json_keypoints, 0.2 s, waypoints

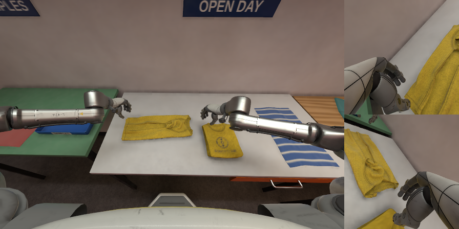R 562 -214 946, 0 0 -100, 82 57 0, 41, tips 14 22 134, 25 80 135, 7 80 135, -12 80 131. L 614 295 948, 0 0 -100, -94 34 0, 41, tips 14 -22 134, 25 -80 135, 7 -80 135, -11 -80 132. Base. Head 0 50. Camera 132 0 1517, 64 0 -77, 0 -100 0
{"right": {"points": [562.6, -214.5, 1066.4, 537.1, -231.7, 946.5, 587.3, -197.0, 946.4], "thumb": [13.9, 22.4, 134.3], "index": [24.8, 79.8, 135.2], "middle": [6.7, 79.5, 135.3], "ring": [-11.6, 80.2, 131.1]}, "left": {"points": [614.4, 294.9, 1068.0, 585.5, 305.4, 948.0, 643.1, 284.5, 948.0], "thumb": [13.9, -22.2, 134.3], "index": [24.7, -79.6, 135.5], "middle": [6.6, -79.6, 135.2], "ring": [-11.3, -80.1, 131.6]}, "base": [0.0, 0.0, 0.000], "head": [0.001, 0.873]}

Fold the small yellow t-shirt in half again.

{"right": {"points": [562.8, -214.5, 1042.6, 537.1, -231.7, 922.7, 587.5, -197.0, 922.5], "thumb": [14.0, 22.2, 134.3], "index": [24.8, 79.4, 135.2], "ring": [-10.9, 80.1, 131.1]}, "left": {"points": [614.6, 294.9, 1043.1, 585.6, 305.5, 923.1, 643.2, 284.6, 923.0], "thumb": [14.0, -22.0, 134.3], "ring": [-11.2, -80.2, 131.6]}}
